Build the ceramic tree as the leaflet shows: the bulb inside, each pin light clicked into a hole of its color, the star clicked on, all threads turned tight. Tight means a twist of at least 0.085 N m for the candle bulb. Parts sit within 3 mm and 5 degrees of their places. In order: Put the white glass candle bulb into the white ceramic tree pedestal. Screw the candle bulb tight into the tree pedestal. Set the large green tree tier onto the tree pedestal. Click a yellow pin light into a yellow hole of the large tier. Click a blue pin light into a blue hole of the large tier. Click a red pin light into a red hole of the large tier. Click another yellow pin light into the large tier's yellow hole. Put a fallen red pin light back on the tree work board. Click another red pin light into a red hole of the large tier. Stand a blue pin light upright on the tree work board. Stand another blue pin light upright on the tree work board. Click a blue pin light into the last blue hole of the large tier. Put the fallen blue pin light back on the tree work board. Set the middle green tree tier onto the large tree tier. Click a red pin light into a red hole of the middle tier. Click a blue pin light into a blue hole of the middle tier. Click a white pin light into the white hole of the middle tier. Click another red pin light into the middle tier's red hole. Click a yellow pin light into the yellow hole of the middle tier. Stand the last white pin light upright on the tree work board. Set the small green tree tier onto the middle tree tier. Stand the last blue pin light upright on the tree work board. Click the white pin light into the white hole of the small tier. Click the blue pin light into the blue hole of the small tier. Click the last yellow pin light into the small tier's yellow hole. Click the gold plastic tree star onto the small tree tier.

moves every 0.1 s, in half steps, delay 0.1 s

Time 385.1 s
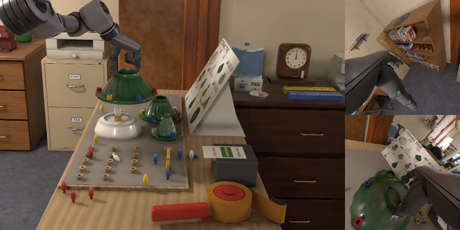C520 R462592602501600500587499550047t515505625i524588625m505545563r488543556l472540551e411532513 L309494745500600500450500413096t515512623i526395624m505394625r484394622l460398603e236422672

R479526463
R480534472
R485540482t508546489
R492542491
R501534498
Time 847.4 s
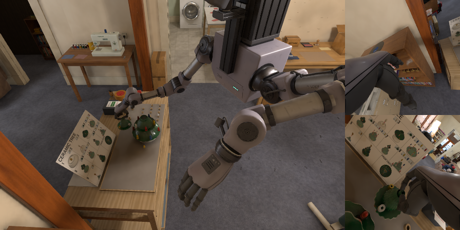C543 R400739508499600500403500477003t515533608i522557610m505545563r488543556l472539551e504681524 L515628318500600500590500545096t515512623i526395624m505394625r484394622l460398603e616556339

R498428499
R502428501498496499500
R504426501498494499500
R513428499500494500500
R524430494500494500500
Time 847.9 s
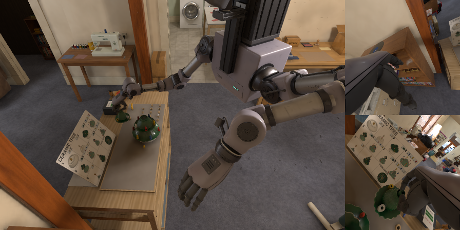C543 R401722508500600500404500474003t515533608i522557610m505545563r488543556l472539551e504679530 L515628318500600500590500545096t515512623i526395624m505394625r484394622l460398603e616556339

R542444491
R555458488501496498500
R566472485499494498500
R571484484498494499500
R574494485498494499500
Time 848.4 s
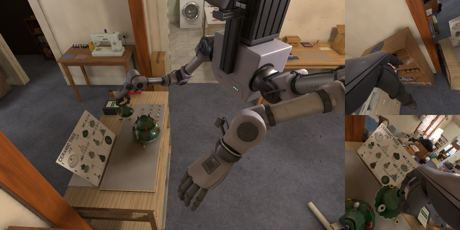C543 R414707505499600500405500469003t515533608i522557610m505545563r488543556l472539551e513678543 L515628318500600500590500545096t515512623i526395624m505394625r484394622l460398603e616556339

R575500483501496498500
R571500482501496498500
R569502481499494498500
R564504484
R558504484500496500500
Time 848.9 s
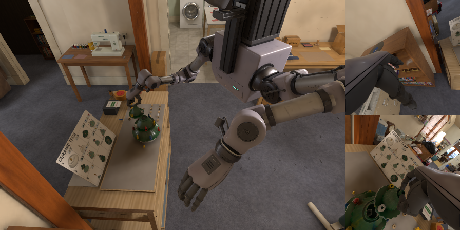C543 R431707501500600500406500465003t515533608i522557610m505545563r488543556l472539551e523679549 L515628318500600500590500545096t515512623i526395624m505394625r484394622l460398603e616556339

R545512487
R527518493
R513518497499498498500
R504512499
hold
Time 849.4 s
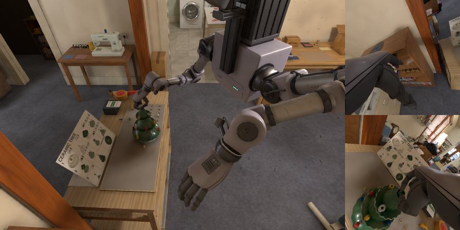C543 R441711498500600500407500463003t515533608i522557610m505545563r488543556l472539551e532681549 L515628318500600500590500545096t515512623i526395624m505394625r484394622l460398603e616556339

hold
hold
hold
hold
hold
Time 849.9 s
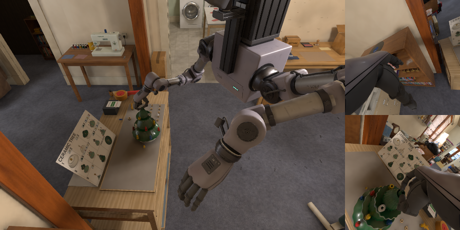C543 R441711498500600500407500463003t515533608i522557610m505545563r488543556l472539551e532681549 L515628318500600500590500545096t515512623i526395624m505394625r484394622l460398603e616556339

R500506500
R500512500
R500516500
R500516500
R501514498
